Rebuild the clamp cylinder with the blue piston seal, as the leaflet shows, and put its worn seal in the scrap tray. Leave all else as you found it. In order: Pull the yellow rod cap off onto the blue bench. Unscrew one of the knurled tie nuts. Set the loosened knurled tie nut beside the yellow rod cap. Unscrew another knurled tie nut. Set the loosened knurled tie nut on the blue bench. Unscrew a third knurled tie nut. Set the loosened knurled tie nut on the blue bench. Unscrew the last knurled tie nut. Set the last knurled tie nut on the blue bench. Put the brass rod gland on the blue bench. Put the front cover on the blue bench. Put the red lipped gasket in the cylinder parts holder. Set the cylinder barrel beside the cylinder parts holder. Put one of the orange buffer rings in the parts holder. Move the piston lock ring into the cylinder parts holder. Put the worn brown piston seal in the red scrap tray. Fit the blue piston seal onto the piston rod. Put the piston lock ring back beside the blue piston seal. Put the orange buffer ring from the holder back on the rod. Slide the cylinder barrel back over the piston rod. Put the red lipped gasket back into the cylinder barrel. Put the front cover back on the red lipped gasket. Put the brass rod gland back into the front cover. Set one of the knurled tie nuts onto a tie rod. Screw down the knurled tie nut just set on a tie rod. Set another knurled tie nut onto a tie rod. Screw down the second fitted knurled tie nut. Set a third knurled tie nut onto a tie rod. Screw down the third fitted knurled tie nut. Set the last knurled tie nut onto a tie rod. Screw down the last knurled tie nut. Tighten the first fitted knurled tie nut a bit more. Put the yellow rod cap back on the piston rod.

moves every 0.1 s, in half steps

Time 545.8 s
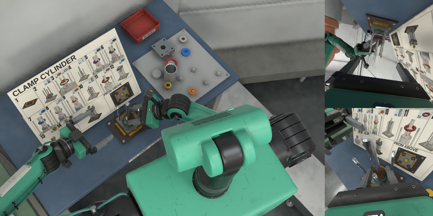C565 R476845401418557508510500599039e608834367 L456827385573520565433501574109e380776273

hold
R503498499500500500496
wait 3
R502498501500500500496
hold
hold
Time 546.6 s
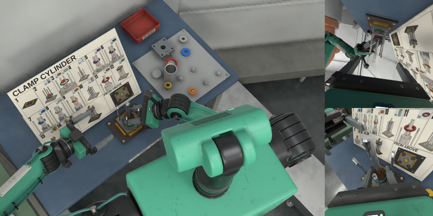C565 R476845401418557508510500599038e608834367 L456827385573520565433501574109e380776273

hold
R503498499
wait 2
R503496499
R503494499
R503494499
R503494499
R501492498
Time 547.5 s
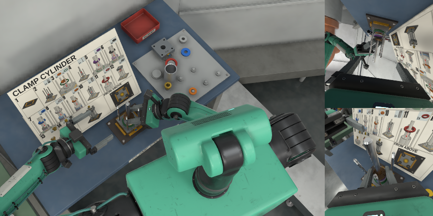C565 R476844401418557508510500599038e608834367 L456827385573520565433501574109e380776273

R501492498
R503492499
R503494499
R502494501
hold
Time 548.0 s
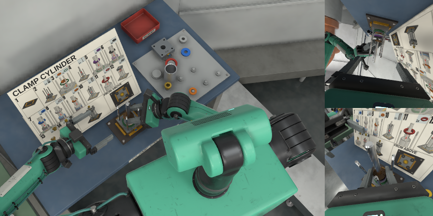C565 R476843401418557508510500599038e607834367 L456827385573520565433501574109e380776273

R503496499
R503496499
hold
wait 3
R503496499
R503494499
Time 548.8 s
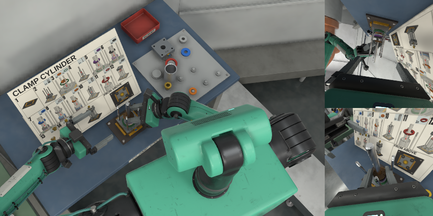C565 R476842401418557508510500599038e607834368 L456827385573520565433501574109e380776273

R503490499
R503488499
R503486499
R503486499
R502486501
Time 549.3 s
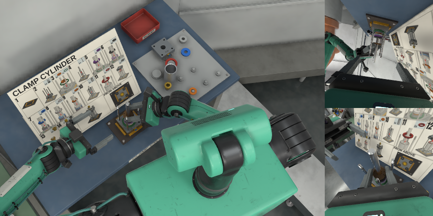C565 R476839401418557509510500599038e607834368 L456827385573520565433501574109e380776273

R502488501
R503488499
R504486499
R504486499
R503486499
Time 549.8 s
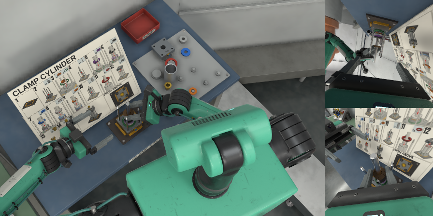C565 R477836401418557508510500599038e606834369 L456827385573520565433501574109e380776273

R501486498
R501486498
R501486498
R503486499
R503486499
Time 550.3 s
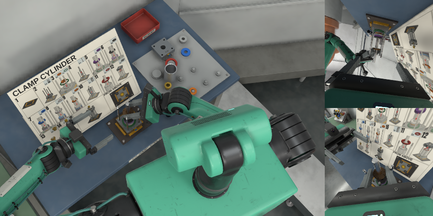C565 R476833401418557508510500599038e605834370 L456827385573520565433501574109e380776273

R503486497
R503486497
R505486497
R504486499
R503486499
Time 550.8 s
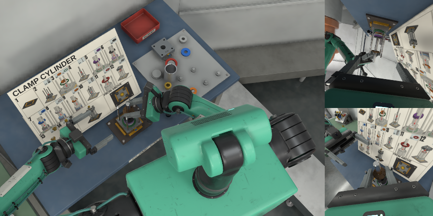C565 R477830400418557508510500599038e604834371 L456827385573520565433501574109e380776273

R502486501
R502486501
R502486501
R503484499
R503486499
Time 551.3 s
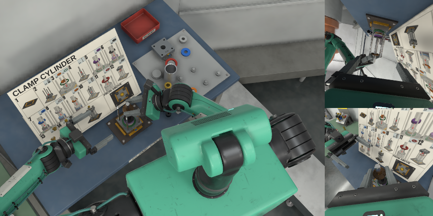C565 R477826401418557508510500599038e603833372 L456827385573520565433501574109e380776273

R503486499
R502486501
R502486501
R502486501
R503486499
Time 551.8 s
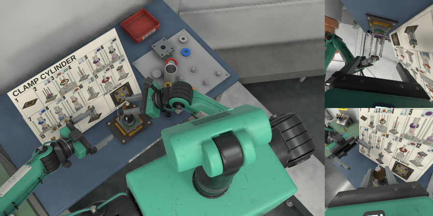C565 R476823401418557508510500599038e602833374 L456827385573520565433501574109e380776273

R503488499
R503488499
R503488499
R503486499
R503486499
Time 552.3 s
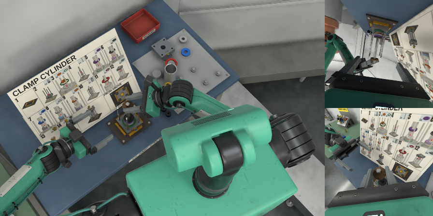C565 R476820401418557509510500599038e601833375 L456827385573520565433501574109e380776273

R503486499
R503486499
R503486499
R503488499
R503488499
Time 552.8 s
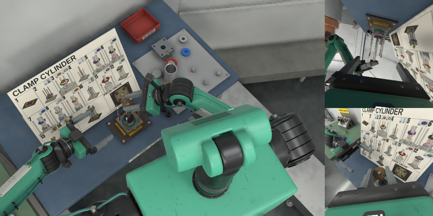C565 R476817401418557508510500599038e600832376 L456827385573520565433501574109e380776273

R503486499
R503486499
R503486499
R503486499
R503486499
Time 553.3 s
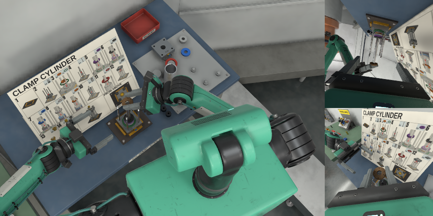C565 R476814401418557508510500599038e598832378 L456827385573520565433501574109e380776273

R503488499
R503490499
R503492499
R503492499
hold
